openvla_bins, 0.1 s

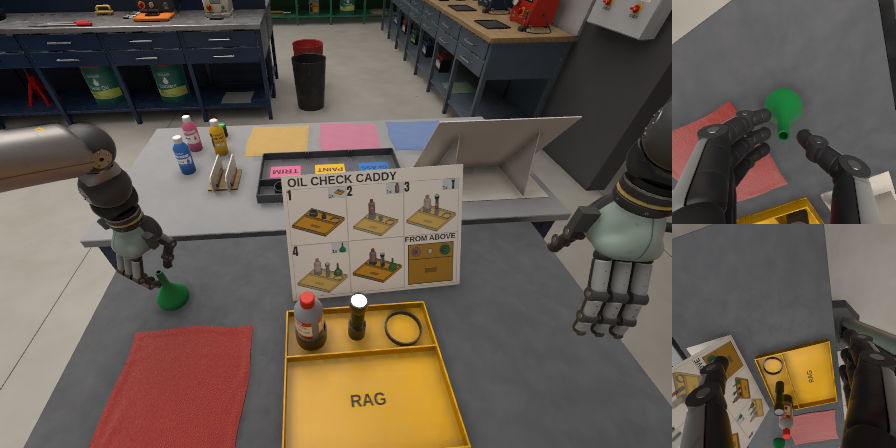R 352 83 473, 0 74 68, -10 67 -73, 126, tips 0 -75 145, 23 74 147, 0 74 147, -23 74 147. L -396 103 718, 1 73 69, 46 -61 64, 29, tips 0 24 144, 23 -23 147, 0 -23 146, -23 -23 147. Base. Camera 677, 0 -73 -69

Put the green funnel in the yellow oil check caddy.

128 128 128 128 128 128 255 128 128 128 128 128 128 128 128 128 128 128 128 128 133 132 128 128 128 58 128 129 129 128 128 128 128 128 128 128 128 128 128 128 128
